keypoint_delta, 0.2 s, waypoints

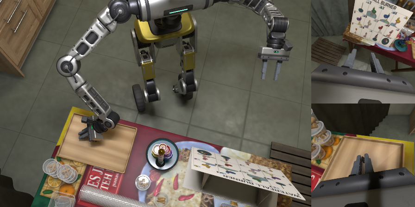R -345 1317 372, -75 64 -15, -19 0 98, 10. L 474 1062 551, -7 62 -78, -100 0 8, 40. Camera 2070, 0 93 38, 100 0 0

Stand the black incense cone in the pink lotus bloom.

R500500500499500504501500496
